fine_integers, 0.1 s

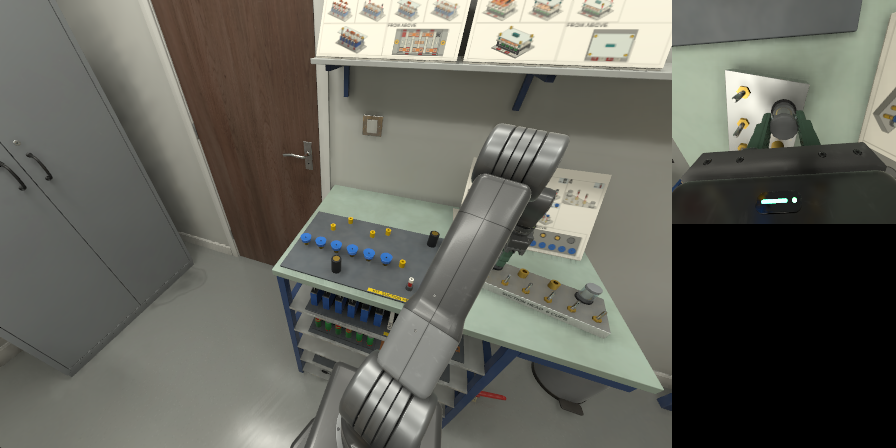R 618 -266 946, 0 0 -100, 100 3 0, 34. Base. Camera -88 29 1533, 73 28 -63, 36 -93 0
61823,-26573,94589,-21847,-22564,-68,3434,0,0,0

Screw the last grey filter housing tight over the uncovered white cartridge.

61883,-26561,94592,-26508,-16839,-64,2542,0,-3,1
